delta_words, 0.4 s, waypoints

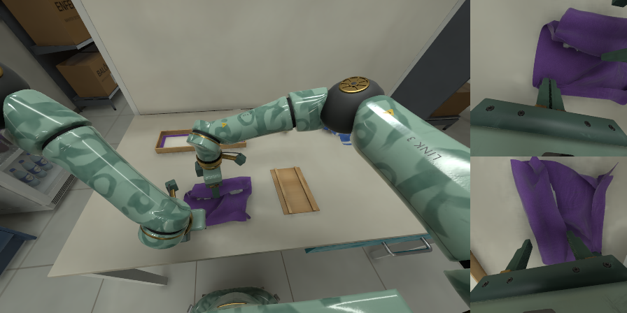R -68 464 282, 0 100 -1, 20 -1 -98, 69. L -133 490 167, -4 95 31, 99 0 10, 2. Base. Head -6 49. Camera 1309, 0 75 66, 100 0 0

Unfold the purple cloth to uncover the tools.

R left 1 down 12 close 3 L right 0 close 1 B500500500
